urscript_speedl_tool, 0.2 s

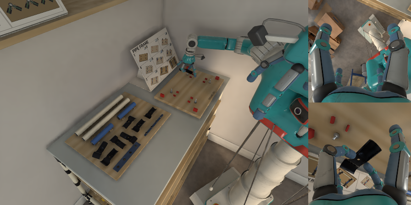R 224 713 1044, -2 100 2, -76 0 -65, 26, tips 0 -19 111, 76 0 122, 0 20 111, -84 0 118. L 238 223 240, 0 100 0, -51 0 86, 126, tips 0 73 123, 73 0 123, 0 -73 123, -73 0 123. Base. Camera 1616, 0 70 72, 100 0 0

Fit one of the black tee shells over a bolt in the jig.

speedl(in_tool([-0.084, -0.188, 0.054, -0.03, -0.17, -0.53]), a=5) # right
rq_move(232) # right
set_thumb([0.000, 0.000, 0.000]) # right
set_index([0.000, 0.000, 0.000]) # right
set_middle([0.000, 0.000, 0.000]) # right
set_ring([0.000, 0.000, 0.000]) # right
speedl(in_tool([0.000, 0.000, 0.000, 0.00, 0.00, 0.00]), a=5) # left
rq_move(0) # left
set_thumb([0.000, 0.000, 0.000]) # left
set_index([0.000, 0.000, 0.000]) # left
set_middle([0.000, 0.000, 0.000]) # left
set_ring([0.000, 0.000, 0.000]) # left
set_base([0.000, 0.000, 0.00])
